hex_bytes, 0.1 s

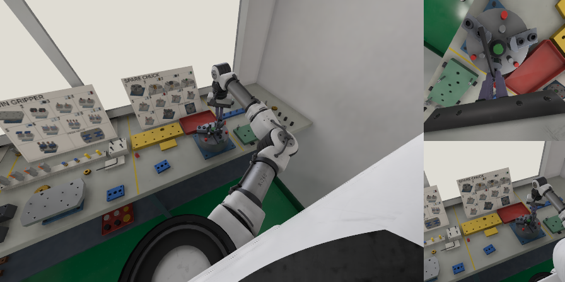R 37 468 583, 0 100 0, -98 0 19, 7. Base. Head -26 49. Camera 1473, 0 75 66, 100 0 0

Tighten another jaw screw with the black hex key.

800800800800800800FFF800800800800800
